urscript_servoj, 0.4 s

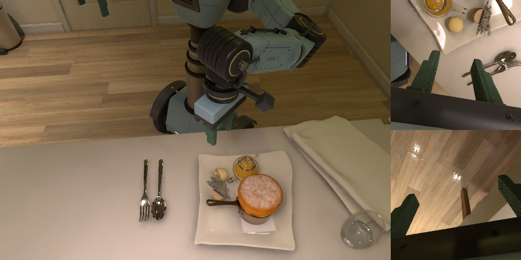R joints 110 30 -83 101 -69 103 -106, 400 -105 283, 0 0 -100, 0 100 0, 110. L joints 85 55 -60 69 78 -113 -80, 500 466 207, -1 -1 -100, 100 -1 -1, 44. Torso joints 161. Camera 825 687 684, -47 -43 -77, -65 76 -2
servoj([1.9247, 0.5217, -1.4499, 1.7560, -1.2058, 1.7971, -1.8463]) # right
rq_move(0) # right
servoj([1.4833, 0.9650, -1.0503, 1.2043, 1.3601, -1.9786, -1.3995]) # left
rq_move(153) # left
set_torso([0.161])

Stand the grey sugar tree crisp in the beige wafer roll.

servoj([1.4928, 0.9724, -1.0670, 1.2149, 1.3744, -1.9748, -1.3911]) # left
rq_move(144) # left
